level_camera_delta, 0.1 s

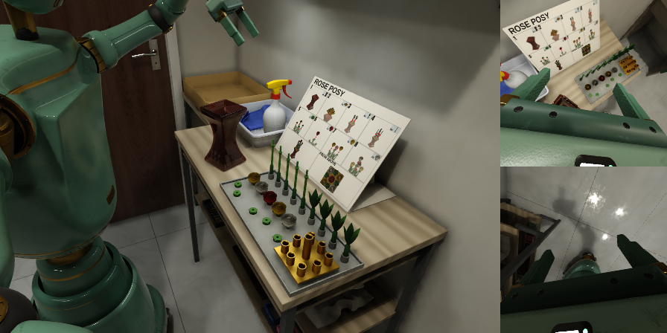R 33 601 163, 0 100 0, -48 0 -88, 110. L -7 158 913, 61 77 -21, -32 0 -95, 110. Base. Camera 1393, 1 53 84, 100 -1 0

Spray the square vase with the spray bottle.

R500498502500500500500 L499500502500500500500 B496521494
